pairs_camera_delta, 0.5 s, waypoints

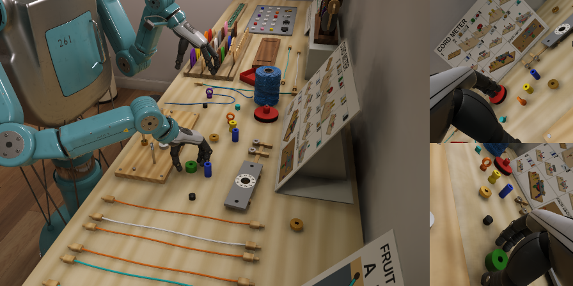R -68 56 981, 2 81 59, 89 -29 36, 47, tips 15 16 124, 22 77 125, 4 78 125. L -59 -230 1097, 1 81 59, -95 -18 26, 96, tips 15 12 123, 21 -106 124, 4 -106 125. Base. Camera 643, -1 -81 -59

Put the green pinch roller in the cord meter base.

R: position x=+0 y=+0 z=+0 grip=-17 thumb thumb_x=+1 thumb_y=+9 thumb_z=+0 index index_x=-1 index_y=-9 index_z=+0 middle middle_x=+0 middle_y=-9 middle_z=+0 | base forward=+0 left=+0 turn_left=+0.0
